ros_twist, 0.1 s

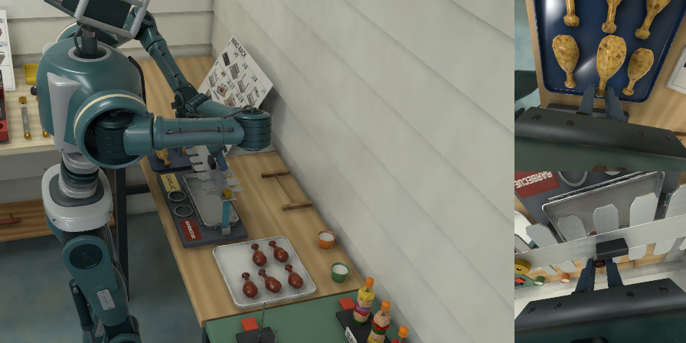R 383 -21 169, 37 -1 -93, 1 100 -1, 20. L 345 241 49, 1 5 -100, 100 -8 1, 19. Base. Camera -150 -1492 1209, 33 76 -56, 93 -34 9

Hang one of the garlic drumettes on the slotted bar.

right_twist: {linear: {x: 0.020, y: 0.000, z: -0.010}, angular: {x: 0.00, y: 0.00, z: 0.00}}
right_gripper: {position: 0.017}
left_twist: {linear: {x: 0.186, y: -0.004, z: 0.076}, angular: {x: 0.00, y: 0.00, z: 0.00}}
left_gripper: {position: 0.017}
cmd_vel: {linear: {x: 0.000, y: 0.000}, angular: {z: 0.00}}
